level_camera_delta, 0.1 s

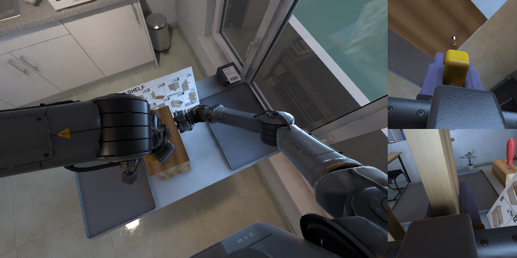R -149 742 259, -93 -1 -37, -37 0 93, 20. L -97 497 98, 0 100 0, 80 0 -60, 26. Base. Camera 962, 0 94 33, 100 0 0

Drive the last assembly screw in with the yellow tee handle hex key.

R500500500500500500480 L500501495500487500474 B500500500
